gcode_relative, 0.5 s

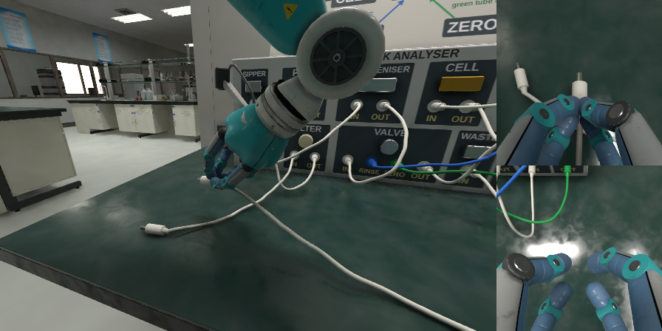R 449 -368 227, 57 0 -82, -57 -71 -40, 22, tips 0 -18 123, 18 0 123, 0 18 123, -18 0 123. L 428 170 81, 16 70 -70, 80 33 51, 2, tips 0 6 124, 6 0 124, 0 -10 124, -10 0 124. Base. Head 19 19. Camera 166 30 196, 89 31 -33, 33 -95 0

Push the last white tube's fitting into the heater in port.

T1 G91 G1 X0.0 Y0.0 Z0.0 A0.0 B0.0 C0.0 S22.6
T2 G91 G1 X34.0 Y13.9 Z8.8 A1.0 B-0.4 C-17.8 S0.0
